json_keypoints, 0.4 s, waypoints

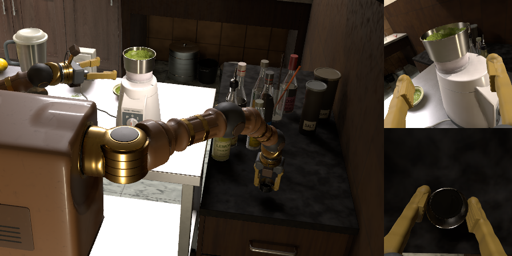R 538 -603 808, 26 -4 -97, -17 -99 0, 49. L 593 -43 1135, 66 -74 -11, -74 -67 1, 100. Camera -868 -455 1857, 85 7 -52, 12 -99 6
{"right": {"points": [506.9, -598.4, 924.1, 543.4, -569.6, 808.3, 531.7, -637.3, 808.1]}, "left": {"points": [513.4, 45.5, 1147.7, 548.2, -83.5, 1135.6, 637.6, -3.4, 1134.2]}}

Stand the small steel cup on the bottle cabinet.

{"right": {"points": [507.0, -599.6, 909.0, 542.5, -574.6, 793.1, 532.4, -633.8, 792.8]}, "left": {"points": [512.9, 45.2, 1148.2, 547.8, -83.8, 1136.2, 637.2, -3.7, 1135.0]}}
